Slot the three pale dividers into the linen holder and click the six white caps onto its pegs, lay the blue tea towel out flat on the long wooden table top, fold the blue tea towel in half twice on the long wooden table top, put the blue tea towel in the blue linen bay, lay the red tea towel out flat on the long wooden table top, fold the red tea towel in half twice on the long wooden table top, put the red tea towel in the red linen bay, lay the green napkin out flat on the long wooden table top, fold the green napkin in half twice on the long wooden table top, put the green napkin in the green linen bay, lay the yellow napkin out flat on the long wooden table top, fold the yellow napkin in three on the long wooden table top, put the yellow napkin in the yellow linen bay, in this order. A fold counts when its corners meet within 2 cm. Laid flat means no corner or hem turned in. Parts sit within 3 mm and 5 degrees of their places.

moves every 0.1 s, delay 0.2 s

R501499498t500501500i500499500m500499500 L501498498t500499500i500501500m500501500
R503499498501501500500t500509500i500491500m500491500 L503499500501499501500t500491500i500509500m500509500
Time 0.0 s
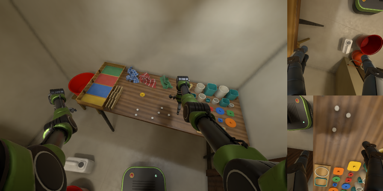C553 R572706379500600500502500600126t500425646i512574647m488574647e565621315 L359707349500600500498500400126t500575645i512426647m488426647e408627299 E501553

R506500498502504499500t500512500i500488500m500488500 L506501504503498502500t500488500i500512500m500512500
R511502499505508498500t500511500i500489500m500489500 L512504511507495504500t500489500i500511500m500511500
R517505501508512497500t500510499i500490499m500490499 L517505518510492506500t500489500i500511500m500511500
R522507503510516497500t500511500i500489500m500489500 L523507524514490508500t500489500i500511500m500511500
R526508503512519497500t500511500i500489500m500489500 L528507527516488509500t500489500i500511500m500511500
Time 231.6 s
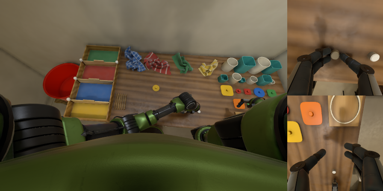C569 R650674291500600500502500400045t500468646i512530647m488530647e573648252 L574702297500600501600500493019t500519645i512482647m488484647e478642262 E500569

Lt500499499i500502499m500502499
Lt500495498i500504498m500503498
Lt500492497i500505498m500503498
hold
Lt500494498
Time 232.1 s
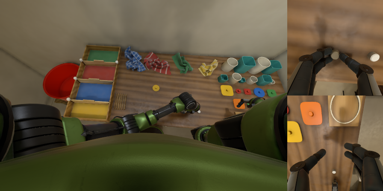C569 R650674291500600500502500400045t500468646i512530647m488530647e573648252 L574702297500600501600500493014t500518645i512485647m488488647e478642262 E500569

Lm500504498
hold
L498495499
L497488499
L496478499
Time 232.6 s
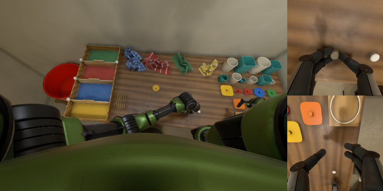C569 R650674291500600500502500400045t500468646i512530647m488530647e573648252 L574702297500600501600500493013t500516645i512485647m488488646e478642262 E500569

L494470500
L488466502
L480466506500498500500
L467470512500495500500
L455476518500493500500t500494498i500506498
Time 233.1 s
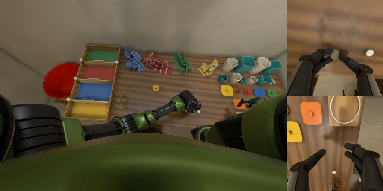C569 R650674291500600500502500400045t500468646i512530647m488530647e572648252 L573694297500600501600500493013t500516645i512485647m488488646e476643262 E500569

L443482523499491500500t500493498m500505499
L436486527500489501500t500492497i500507497m500506498
L433488528500488501500
L433489527500488501500i500507498
L433490526500488500500
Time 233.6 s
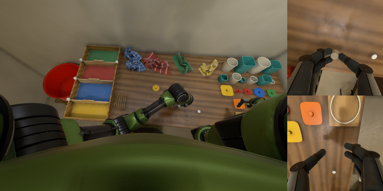C569 R650674291500600500502500400045t500468646i512530647m488530647e573648252 L556685304501600500600499502012t500516645i512485646m488488646e465647260 E500569

L433491526500488500500
L432492526500488501500
L430492527500488501500
L430491527500488501500
L429490528500488501500
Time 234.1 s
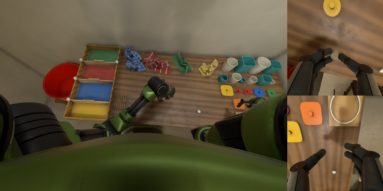C569 R651674291500600500502500400045t500468646i512530647m488530647e573648252 L530681315501600500598499519012t500516644i512485647m488488646e452650255 E500569

L431490528501488501500
L432491528501488501500
L433492528500488501500
L432492528500487501500
L432494528500484501500
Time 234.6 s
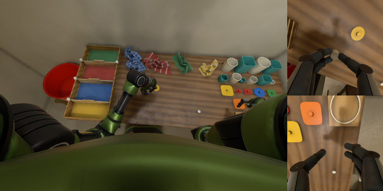C569 R651674291500600500502500400045t500468646i512530647m488530647e573648252 L504678326501600500594499534012t500516644i512485647m488488646e445650250 E500569

L431497528500482501500
L430499527500480501500
L429500528501478500500
L429499528501477500500
L430499528501477501500
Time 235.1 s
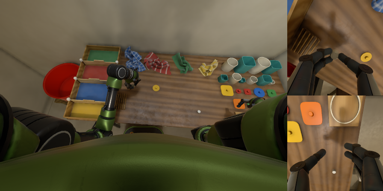C569 R651674291500600500502500400045t500468646i512530647m488530647e573648252 L478676337501600500585500553012t500516644i512485647m488488646e444650250 E500569

L432499527500478501500
L436499525500479501500
L447499521500482501500
L460500515500487501500t500493498i500508497
L476499509501492501500
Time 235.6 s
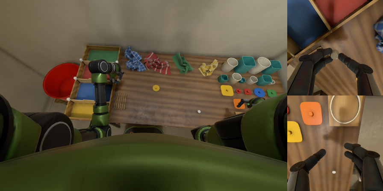C569 R651674291500600500502500400045t500468646i512530647m488530647e573648252 L452676348501600500566499575012t500515644i512485647m488488646e443650254 E500569

hold
hold
hold
hold
hold
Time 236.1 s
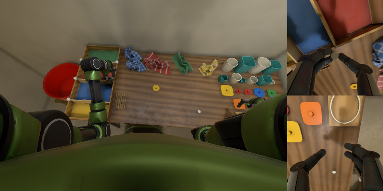C569 R651674291500600500502500400045t500468646i512530647m488530647e573648251 L442676352500600500556500583012t500516645i512485646m488488646e442650257 E500569

hold
L499501499
hold
L499502499
hold
L499502500
hold
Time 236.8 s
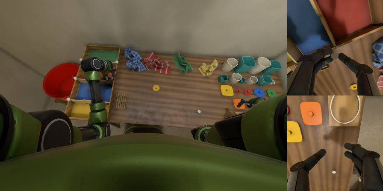C569 R651674291500600500502500400045t500468646i512530647m488530647e573648251 L442676352500600501556499583012t500516645i512485646m488488646e442650257 E500569

L499502499
L500502499
L500503499
L500503499500500501500
hold
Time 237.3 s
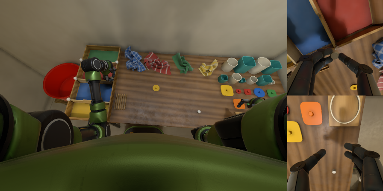C569 R651674291500600500502500400045t500468646i512530647m488530647e573648251 L442677352500600501556499583012t500516645i512485646m488488646e442650256 E500569

L500502499
hold
L499502500
L499502500
L499502500
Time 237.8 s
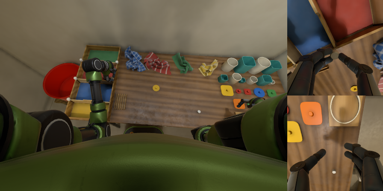C569 R651674291500600500502500400045t500468646i512530647m488530647e573648251 L442678352499600501556500583012t500516645i512485646m488488646e442650256 E500569

L500502500
L500502499
L500503499
hold
L499502499500500501500
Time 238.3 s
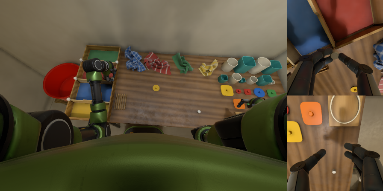C569 R651674291500600500502500400045t500468646i512530647m488530647e573648251 L442679353499600501556500583012t500516645i512485646m488488646e442650256 E500569

L499502499
L499502499
L499502500
L499502500
L499503500
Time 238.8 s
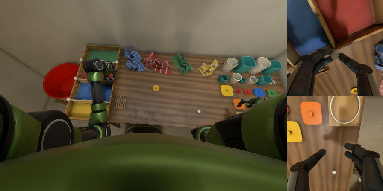C569 R651674291500600500502500400045t500468646i512530647m488530647e573648251 L442680353498600500556501583012t500516645i512485646m488488646e442650256 E500569

hold
L500502499
L500502499
L500502499
L500502499
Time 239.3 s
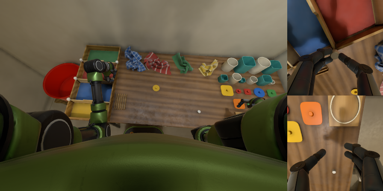C569 R651674291500600500502500400045t500468646i512530647m488530647e573648251 L442681353498600500556501583012t500516645i512485646m488488646e442650256 E500569

L500502499
L500502499500500501500
L499502499
L499502500
L499502500
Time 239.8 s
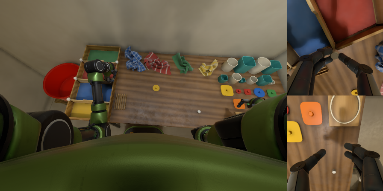C569 R651674291500600500502500400045t500468646i512530647m488530647e573648251 L442682353498600500556501583012t500516645i512485646m488488646e442650256 E500569

L499502500
L499502500
L500502500
L500502499
L500502499
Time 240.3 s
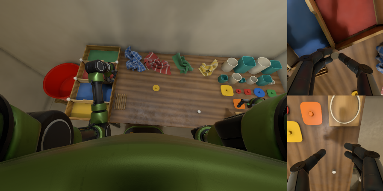C569 R651674291500600500502500400045t500468646i512530647m488530647e573648251 L442683353497600500556501583012t500516645i512485646m488488646e442650256 E500569

L499502499
L499502499
L500503499
L500503499
L500504499
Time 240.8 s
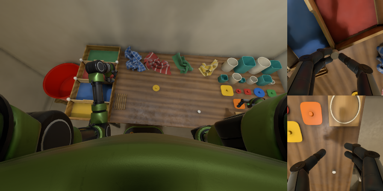C569 R651674291500600500502500400045t500468646i512530647m488530647e573648251 L442684353497600500556501583012t500516645i512485646m488488646e442650255 E500569

L499505499
L499505499
L499504499
L499504499
hold
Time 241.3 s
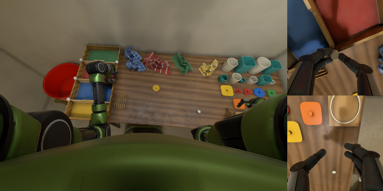C569 R651674291500600500502500400045t500468646i512530647m488530647e573648252 L442685353497600500556501583012t500516645i512485646m488488646e442650255 E500569

hold
Lt500493498i500508497m500504499
hold
hold
Lt500496499i500504499m500502500
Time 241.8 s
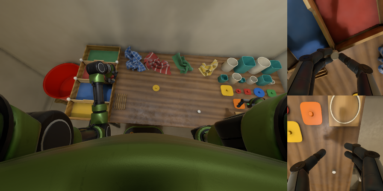C569 R651674291500600500502500400045t500468646i512530647m488530647e573648252 L442686353497600500556501583012t500516645i512486646m488489646e442650255 E500569

Lt500499500i500500501m500501500
Lt500501500i500498500m500499500
Lt500503500i500497500m500497500
Lt500504499i500497499m500496499
L499499500500500501500t500507500i500494500m500491500
